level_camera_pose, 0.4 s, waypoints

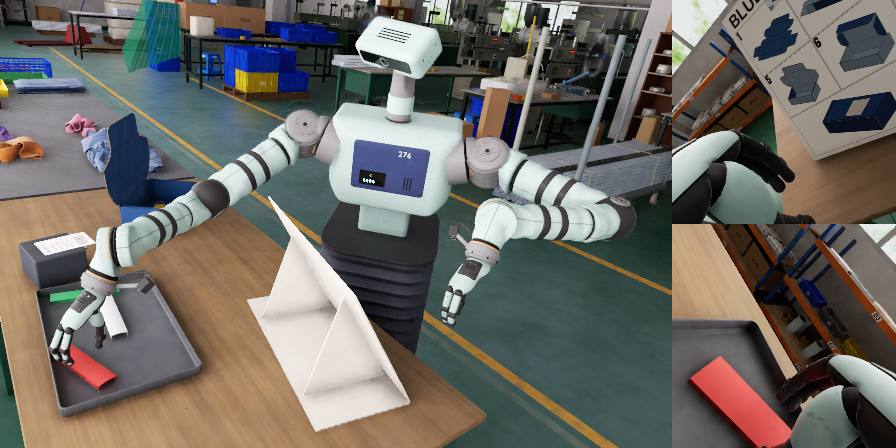R -405 625 731, 0 100 1, -54 1 -84, 45, tips 13 10 104, 17 68 105, 3 68 105. L 280 521 796, 0 100 0, 57 0 82, 32, tips 12 -17 104, 18 -61 105, 4 -62 105. Base. Camera 1462, 4 40 91, 100 -10 0
R399656433500600501446501416045t500500500i500500500m500500500 L570630449500600500557500582032t500500500i500500500m500500500 B500500500

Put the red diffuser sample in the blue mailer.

R400660432500600500446501416045
